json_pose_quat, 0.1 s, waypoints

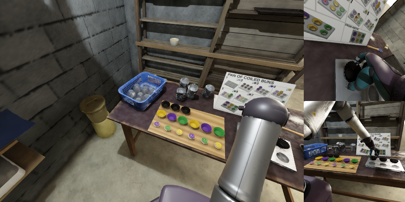R 665 -265 39, 0 0 -100, 72 -69 0, 66, tips 15 6 125, 24 87 125, 6 86 125, -10 41 61, -22 40 55. Camera 19 183 744, 66 26 -70, 36 -93 0
{"arm": {"position": [0.665, -0.265, 0.039], "rotation": [0.001, -0.919, -0.394, -0.002], "gripper": 0.066, "thumb": [0.015, 0.006, 0.125], "index": [0.024, 0.087, 0.125], "middle": [0.006, 0.086, 0.125], "ring": [-0.010, 0.041, 0.061], "little": [-0.022, 0.040, 0.055]}}

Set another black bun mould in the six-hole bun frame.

{"arm": {"position": [0.665, -0.266, 0.030], "rotation": [0.002, -0.920, -0.393, -0.003], "gripper": 0.052, "thumb": [0.015, 0.011, 0.125], "index": [0.023, 0.083, 0.125], "middle": [0.006, 0.085, 0.125], "ring": [-0.010, 0.041, 0.062], "little": [-0.021, 0.040, 0.055]}}
